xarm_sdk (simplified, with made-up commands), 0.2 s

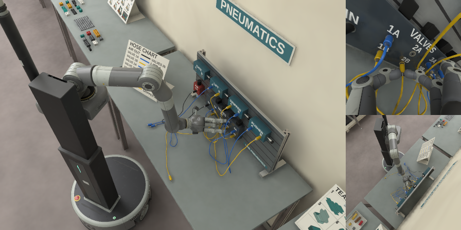R 402 -643 86, 64 -72 -27, -50 -65 57, 5, tips 0 -17 159, 30 95 176, 0 12 162, -30 95 176. Base. Camera -719 -960 1515, 57 31 -76, 46 -89 -2
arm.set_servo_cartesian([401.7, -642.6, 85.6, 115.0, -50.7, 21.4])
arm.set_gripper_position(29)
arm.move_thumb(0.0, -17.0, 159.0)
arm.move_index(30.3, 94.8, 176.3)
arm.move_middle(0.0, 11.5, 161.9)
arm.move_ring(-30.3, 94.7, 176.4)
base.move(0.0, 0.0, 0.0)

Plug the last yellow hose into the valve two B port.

arm.set_servo_cartesian([409.0, -645.0, 87.5, 109.1, -52.5, 29.3])
arm.set_gripper_position(0)
arm.move_thumb(0.0, 6.2, 142.6)
arm.move_index(30.3, 95.2, 176.1)
arm.move_middle(0.0, -23.3, 134.0)
arm.move_ring(-30.3, 94.9, 176.0)
